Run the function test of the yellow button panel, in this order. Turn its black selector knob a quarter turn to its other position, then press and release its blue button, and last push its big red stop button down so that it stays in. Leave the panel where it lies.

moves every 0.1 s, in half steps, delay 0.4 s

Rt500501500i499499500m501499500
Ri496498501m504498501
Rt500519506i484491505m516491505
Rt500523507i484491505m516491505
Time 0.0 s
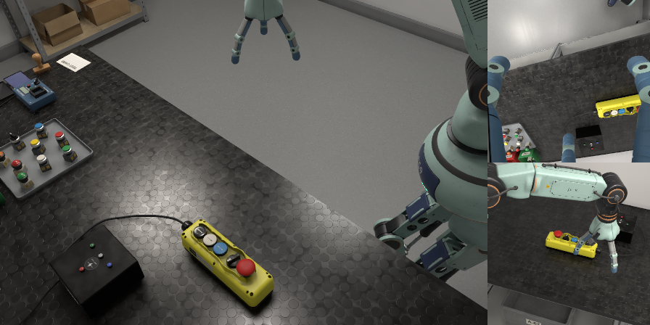C545 R501644488500600500500500400142t500418647i571541647m429541647e584570466

Rt500523506i484491504m516491504
Rt500527502i484491502m516491502
Rt500530498i484491501m516491501
Rt500530496i484491500m516491500
Rt500529492i484491499m516491499
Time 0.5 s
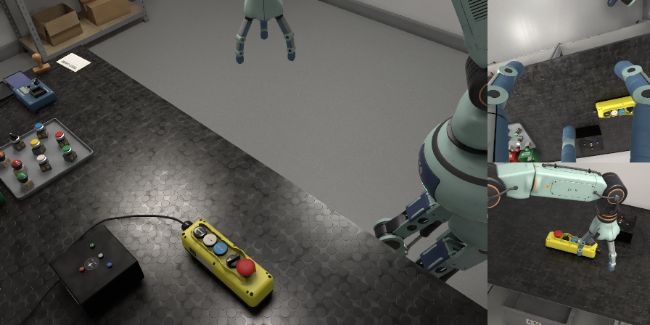C545 R501644488500600500500500400121t500432651i560534650m440534650e584570466

Rt500528489i484491498m516491498
Rt500526487i485491497m515491497
Rt500524484i486492496m514492496
Rt500522482i489494496m511494496
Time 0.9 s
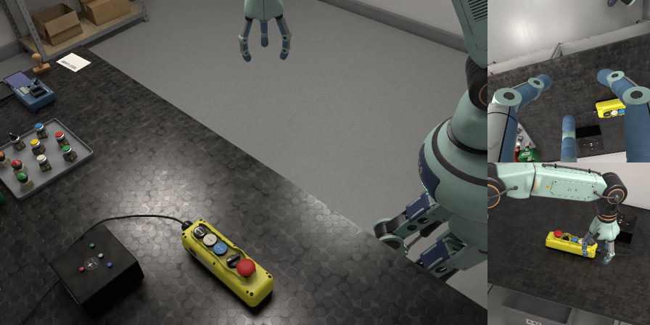C545 R501644488500600500500500400064t500471651i539523652m461523652e584570466

Rt500519482i493496497m507496497
R499502490500512500500t500515484
R494506475500532500500t500513482
R490512453500552500500t500511483
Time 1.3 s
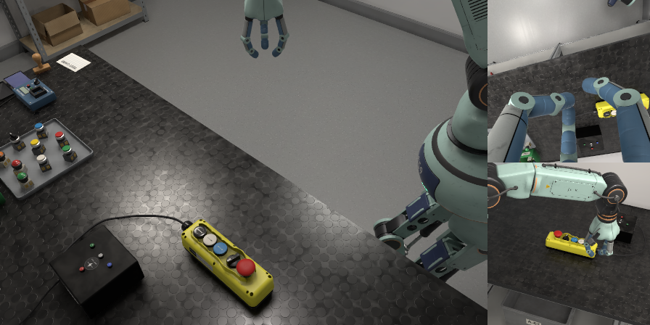C545 R501644488500600500500500400020t500503635i522513649m478513649e584570466

R485518431500570500500t500507489
R480522414498580500500t500503492
R478526402498580500500
R476528396500580500500
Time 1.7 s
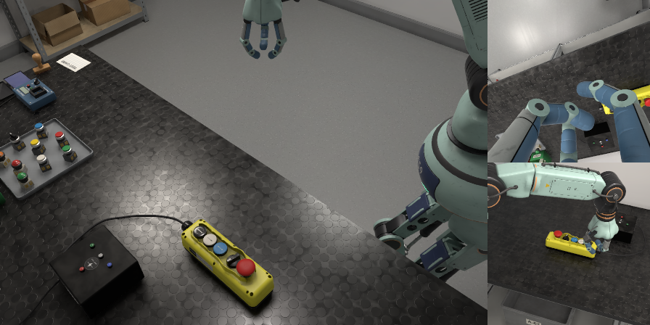C545 R501645484500600500483500401026t500523613i517510647m483510647e584570466

R475530394498582500500
R477534394498584500500
R478534396498584500500
R478534396498582500500
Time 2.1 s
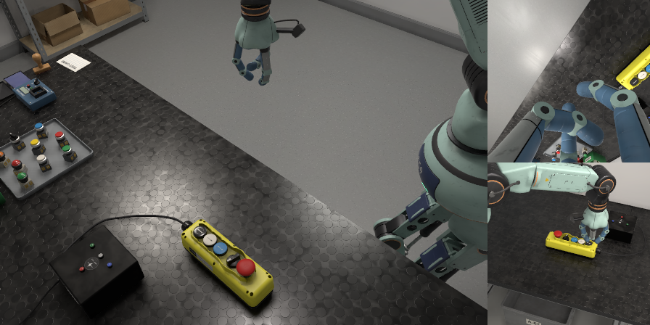C545 R496650465501600500432501427029t500528603i517510647m483510647e582572461

R478536398498582500500
R476540400498582500500
R476542400498582502500
R478546400498582502500
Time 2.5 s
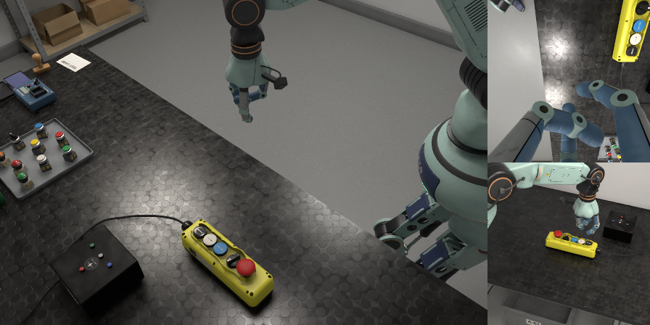C545 R491657442501600500402501482029t500528602i517510647m483510647e575576454

R479548404498582500500
R479552408498582500500
R480560410498582500500
R480566416498580500500
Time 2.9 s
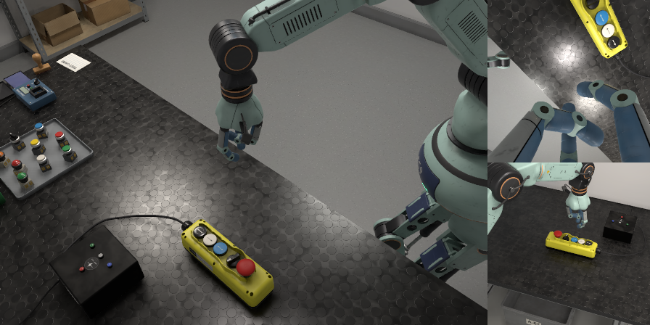C545 R486665422500600500407500536029t500528602i517510647m483510647e567583444

R481576422500582502500
R485576437500582502500
R490572457498584500500
R495558476498574500500
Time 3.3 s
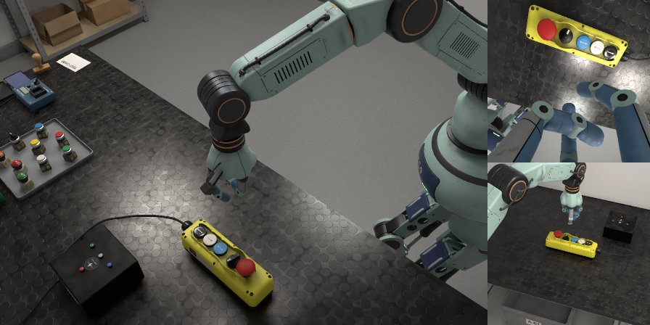C545 R481678399501600500451500587029t500528602i517510647m483510647e559594434

R497544490498558502500
R499526496500536502500
R500510500500514500500
hold
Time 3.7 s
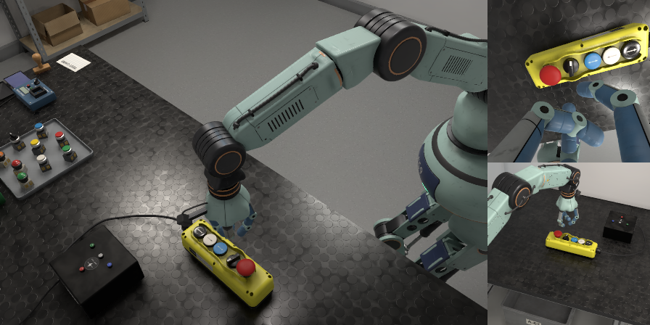C545 R478694387501600500511500599029t500528602i517510647m483510647e553607425

hold
R500502500
R494520501500502500500
R490540499
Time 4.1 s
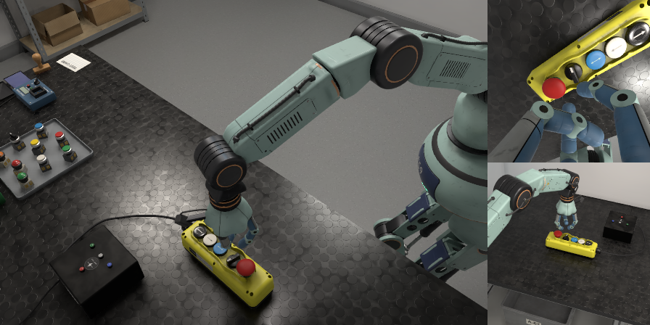C545 R478699386500600500532500595029t500528602i517510647m483510647e552611423

R492548499
R496540501
R500532502
R500526500
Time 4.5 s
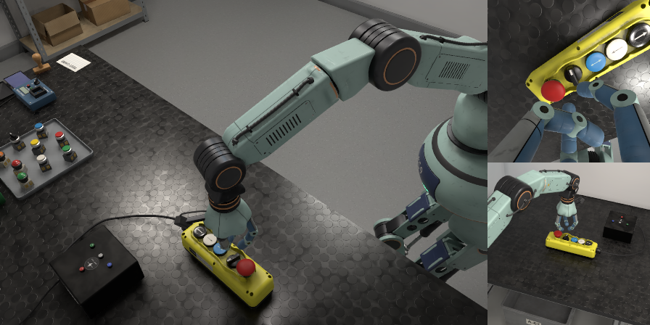C545 R477702386500600500533500594029t500528602i517510647m483510647e551612423

R500522500
R500518500
R500510498500490500500
R500504498500476500500m501499500
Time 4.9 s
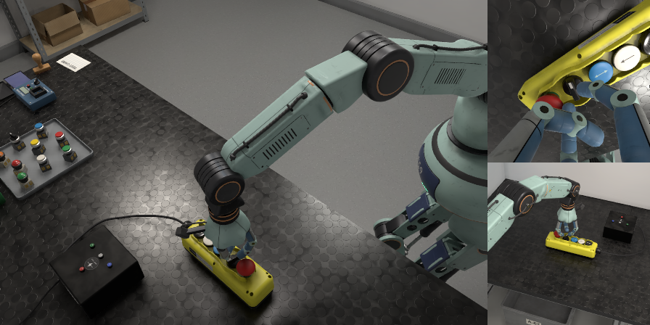C545 R476709386500600500533500594029t500528602i517510647m483510647e549617423

R502500498500468502500
R502500498500464502500m502499500
R502498498500462500500
R502500500500460500500i499498500m503500500
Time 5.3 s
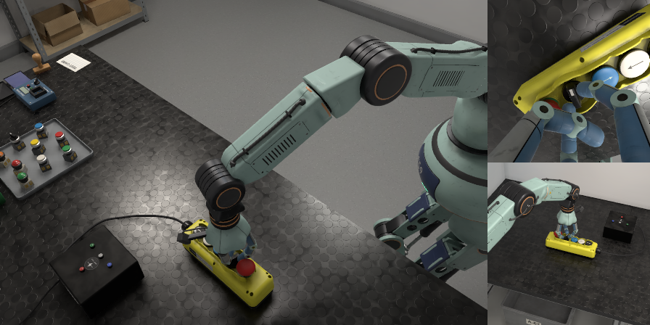C545 R476713386500600500528500596029t500528602i517510647m483510647e548619422

R502500500500460500500i498497499m504502499
R502500500500462500500i497494499m505504499
R502500500500462500500i497492498m506507498
R502498500500460500500i496489497m506510498
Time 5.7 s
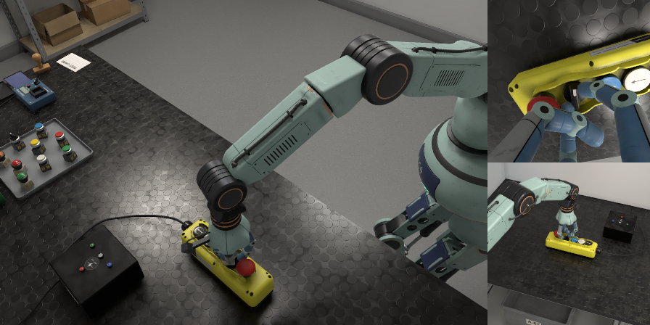C545 R477713386500600500500500600029t500528602i517511647m483508647e549618422

R502498502500460500500i496488496
R502498502500462500500
R502496502500462500500i500505500m499496500
R504498501500462500500i502508502m496492501
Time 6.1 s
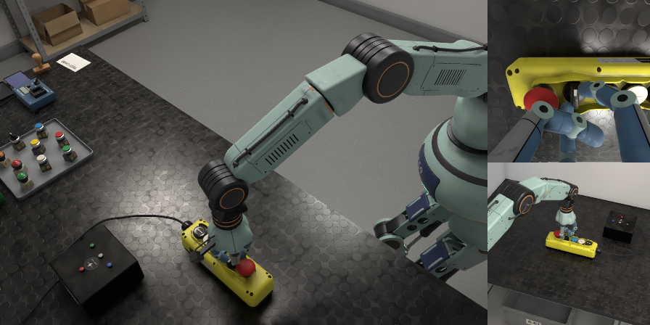C545 R477713386500600500475500597029t500528602i517512647m483507647e549617422

R504498501500460500500m496494501
R502498502500462500500
R500496502500462500500
R502492502500464500500
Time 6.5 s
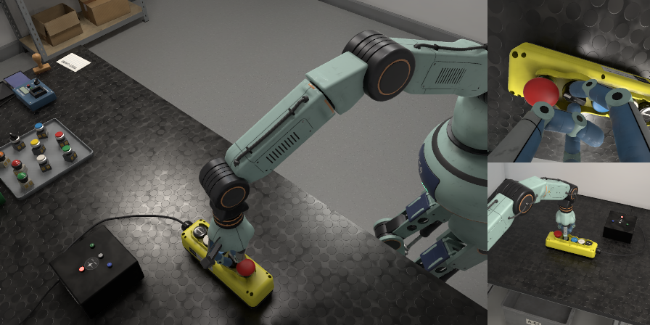C545 R478713386500600500444500583025t500528602i514505645m486513646e549616422

R502482502500478500500
R500476502
R500484500
R500494500
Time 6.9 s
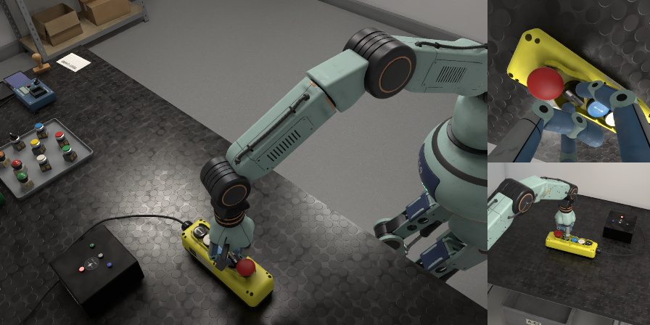C545 R478712387500600500422500563028t500528602i516509646m483509646e550615423

hold
hold
R491498519
R481496541
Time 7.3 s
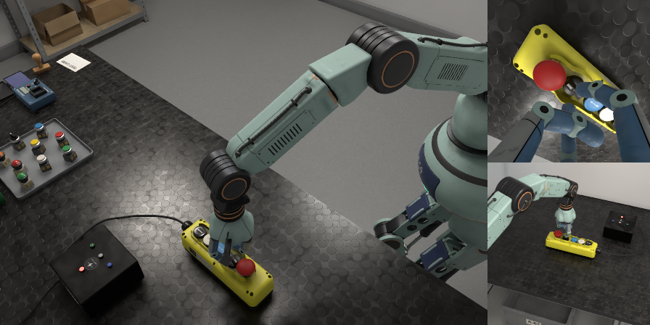C545 R479708387500600500418500558028t500528602i516509646m483509646e551613423

R477502554
R479510551
R486522532
R495528511
R500528500
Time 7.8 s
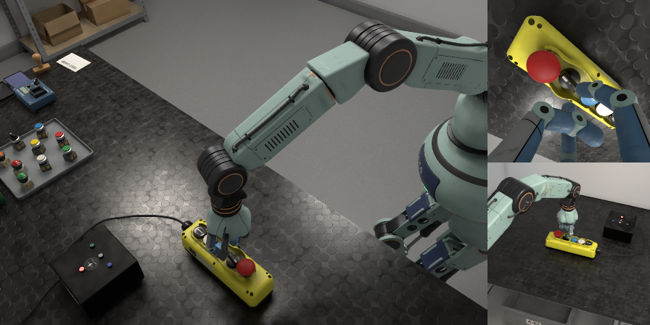C545 R477708391500600500419500558028t500528602i516509646m483509646e550613425

R500526500
R500518500
Ri503501502
Ri503502503
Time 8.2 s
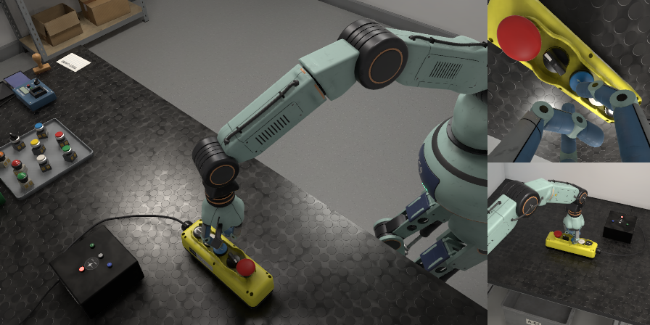C545 R474712398500600500419500558028t500528602i516509646m483509646e548615429

R504506501i502501503
R504490501
R502474500i502501503
R500460500i503502503
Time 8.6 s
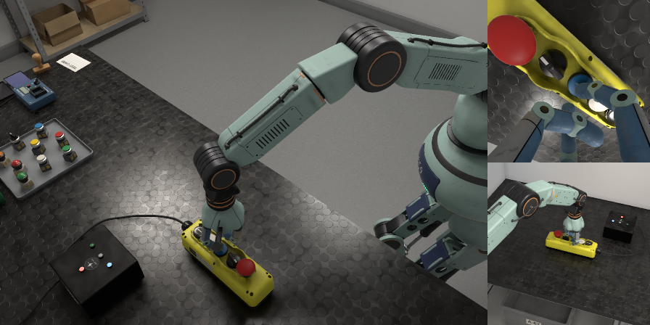C545 R473714398499600499419499558027t500528602i515508645m483509646e547616428

R500454500i501501500
R500470500i499500499
hold
Ri499499499
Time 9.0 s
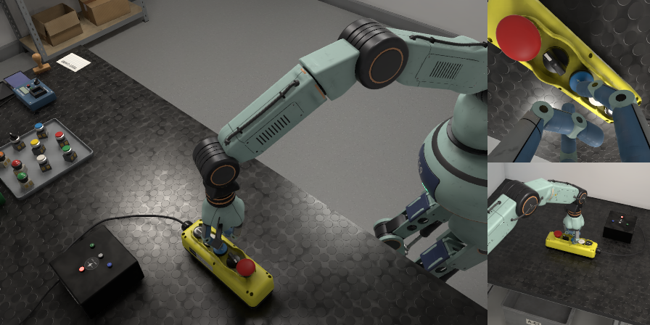C545 R474710398500600500419500558028t500528602i517510648m483509646e548614429

hold
R502498498t500490523i494497499m504498500
R510490484t500467544
R518482471i495497500m504498500
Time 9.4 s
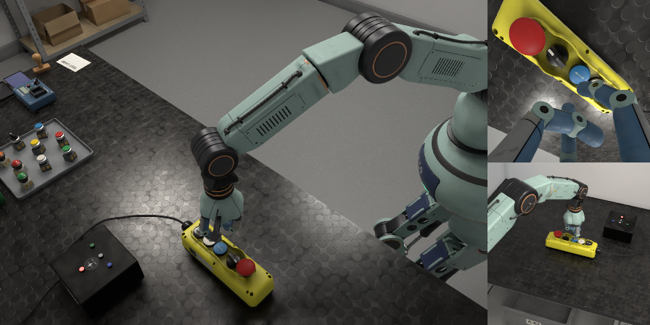C545 R474705398500600500419500558029t500528602i517510647m483509646e549612429

R527484458t500477523i496497500m505498500
R533490447i495497500m504498500
R533498445i495497500m504498500
R529504448i494497499m505497500
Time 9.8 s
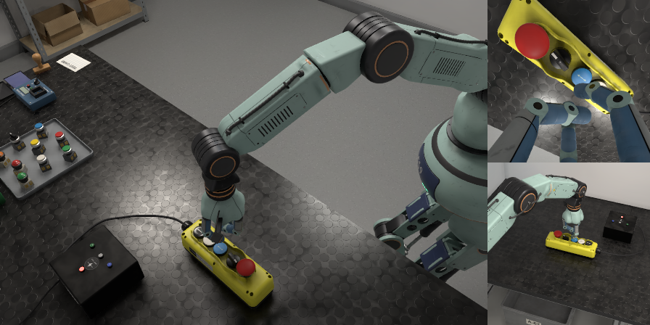C545 R475704396500600500419500558012t500511634i512508647m486508647e550611428

R521512463i493497499m505497500
R513518480m506497500
R507524491t500502499i496498498m503498498
R502526498t500507496i488494493m511494494
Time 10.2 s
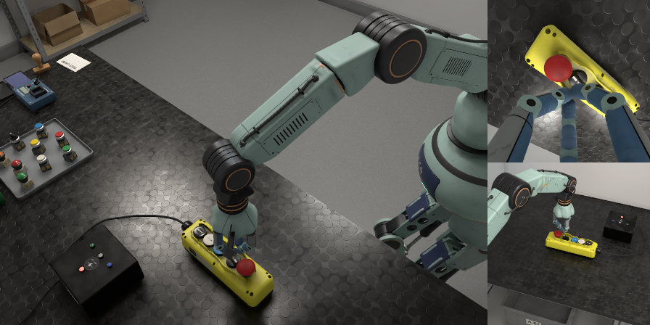C545 R482702385500600500419500558002t500496647i510505648m489506647e553608424

R498528500t500513492i481490487m517490488
R498528500t500523484i469482474m529483475
R500532502t500524483i469482473m530483474
R502538502m529483475
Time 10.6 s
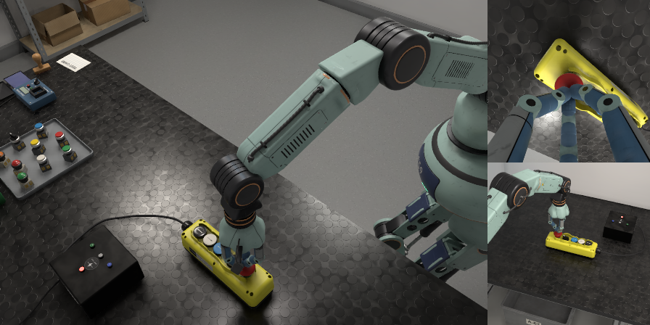C545 R484706381500600500418500558000t500495647i508504649m491505648e554609421

R500530502
R500526502
R500510502m528483476
R500486502
